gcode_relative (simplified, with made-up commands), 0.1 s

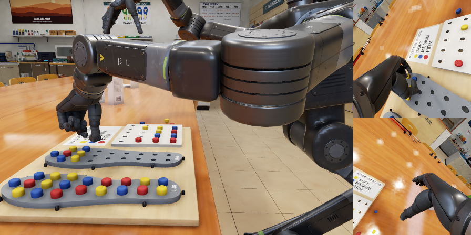R 582 -117 323, 0 0 -100, 100 0 0, 96, tips 15 -12 123, 21 106 124, 4 106 125, -13 107 122, -28 104 102. L 584 221 44, 0 0 -100, -74 67 0, 11, tips 18 -28 106, 17 -66 108, 7 -43 73, -10 -40 64, -21 -39 58. Camera 345 770 230, 6 -97 -22, -100 -6 1

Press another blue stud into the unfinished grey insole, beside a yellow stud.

T2 G91 G1 X-13.8 Y-10.1 Z1.6 A0.0 B0.0 C-1.0 S11.5
